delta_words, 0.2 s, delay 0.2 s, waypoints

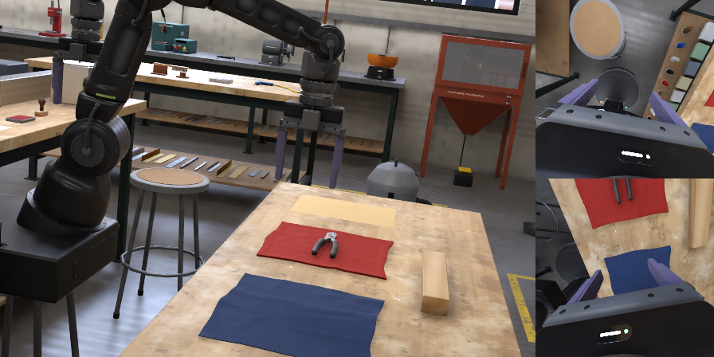R 111 315 1421, 0 100 0, 98 0 -21, 96. L -405 265 1729, 0 100 0, 98 0 -20, 110. Camera 530, 3 22 97, 99 -11 0

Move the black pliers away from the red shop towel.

R right 23 down 45 away 62 tipaway 0 close 14 L away 1
